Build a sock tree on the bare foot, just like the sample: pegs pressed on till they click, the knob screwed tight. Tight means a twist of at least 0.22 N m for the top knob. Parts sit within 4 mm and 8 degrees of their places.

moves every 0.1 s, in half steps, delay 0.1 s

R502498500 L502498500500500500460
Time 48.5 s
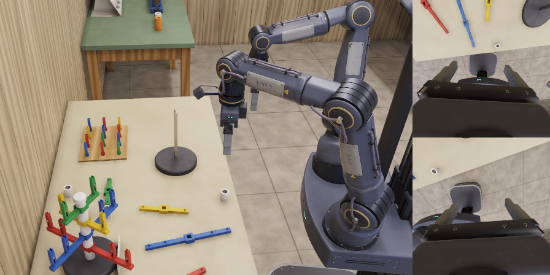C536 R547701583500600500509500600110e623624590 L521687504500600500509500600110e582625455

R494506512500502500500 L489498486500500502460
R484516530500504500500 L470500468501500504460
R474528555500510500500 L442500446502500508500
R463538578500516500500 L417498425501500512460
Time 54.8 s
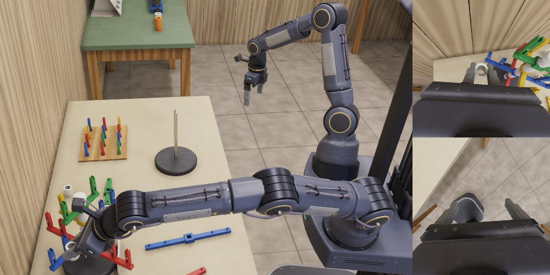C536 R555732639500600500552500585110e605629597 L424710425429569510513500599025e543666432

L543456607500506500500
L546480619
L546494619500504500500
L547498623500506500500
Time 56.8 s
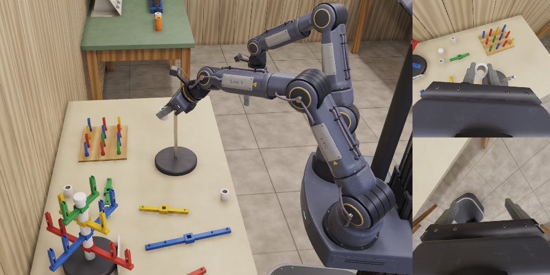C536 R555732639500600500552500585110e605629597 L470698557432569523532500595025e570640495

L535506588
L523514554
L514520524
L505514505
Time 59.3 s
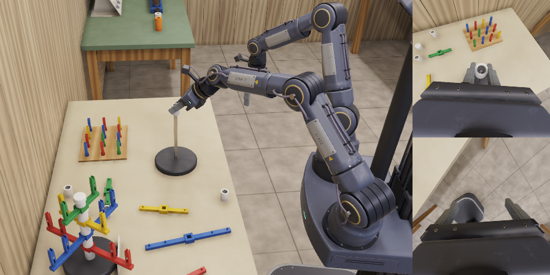C536 R555732639500600500552500585110e605629597 L477711578432569524534500594025e571650511

L501570498
L504580499
L503588497
L501588498
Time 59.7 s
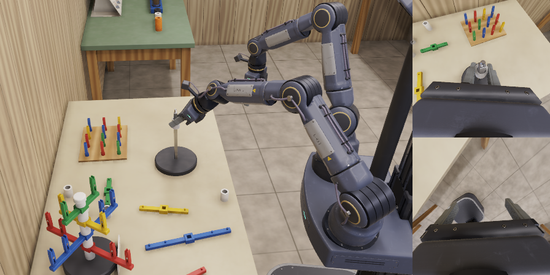C536 R555732639500600500552500585110e605629597 L477726579432569524534500594025e570654515

L500586498
L501586498
L503582497
L504572499
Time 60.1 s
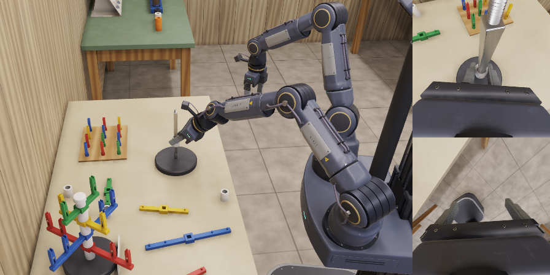C536 R555732639500600500552500585110e605629597 L477746578432569524534500594025e569663521

L503552497
L503538495
L501524498
L501516498
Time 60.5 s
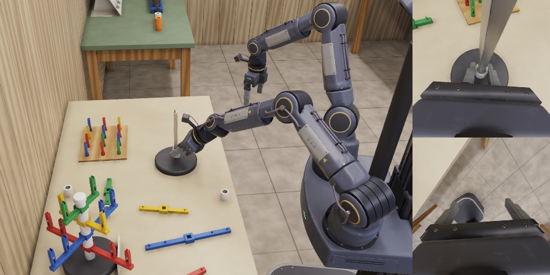C536 R555732639500600500552500585110e605629597 L477757578432569524534500594025e569672526

L501508498
hold
hold
hold
L503496495502500500523
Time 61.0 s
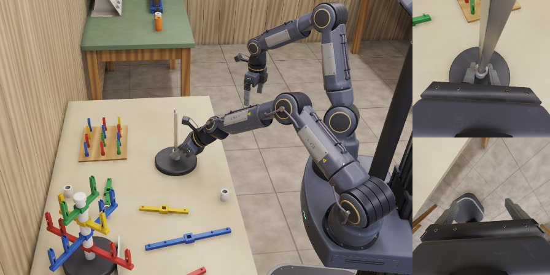C536 R555732639500600500552500585110e605629597 L477759578432569524534500594025e569673527

hold
L505496495500500500500
hold
L503494497
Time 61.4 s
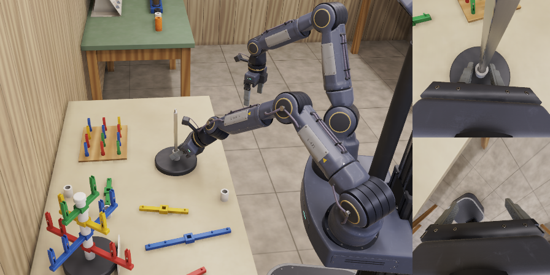C536 R555732639500600500552500585110e605629597 L477758578432569525534500594044e569672527

L505494497
L517484494
L530468489
L538446485
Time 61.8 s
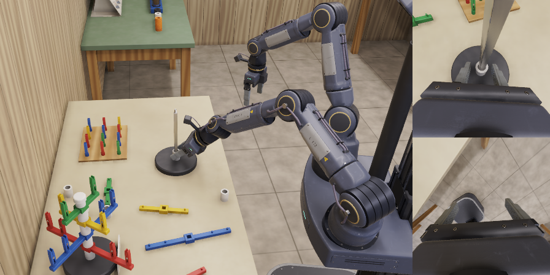C536 R555733639500600500552500585110e605629597 L481755577432569525534500594048e573668527

L538428485
L526402490e517428459
L511386495
L501378496
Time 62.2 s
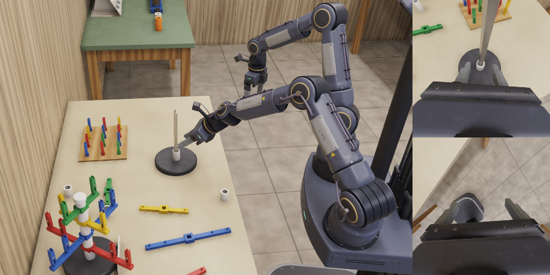C536 R555732639500600500552500585110e605629597 L486738575432569525534500594048e578656522

L499380496
L498378499
L500376502
L502388500
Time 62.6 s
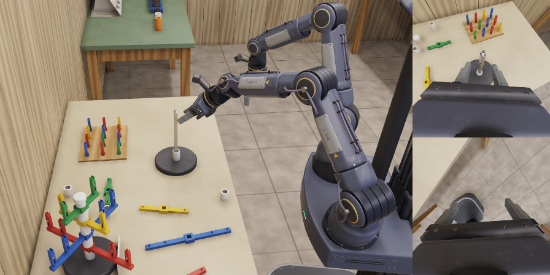C536 R555732639500600500552500585110e605629597 L485712575432569525534500594048e578644510

L501402498
L503430495
L503458497
L503480497
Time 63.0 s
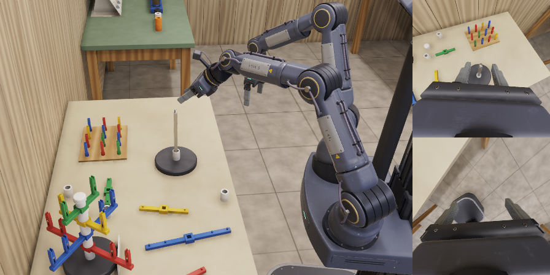C536 R555732639500600500552500585110e605629597 L486693575432569525534500594048e579640504

L501492498
hold
hold
hold
B503496502
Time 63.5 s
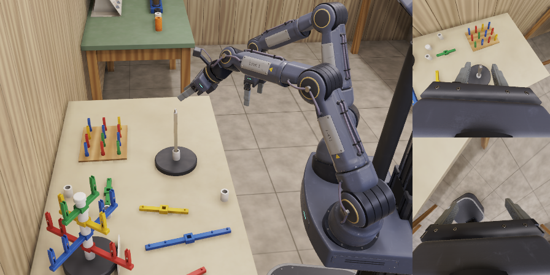C536 R555732639500600500552500585110e605629597 L486692575432569525534500594048e579639503

B508488505
B514479508
B519471510
B524464513
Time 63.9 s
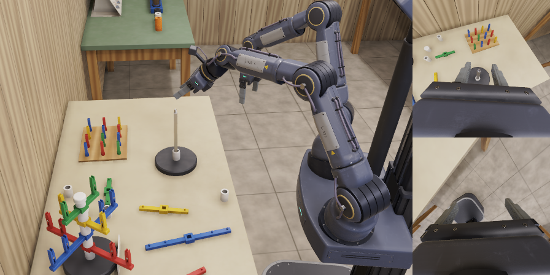C536 R549732644500600500551500586110e600629602 L481692579432569523532500595048e576639508

B529458516
B533453518
B535450519
B536447520
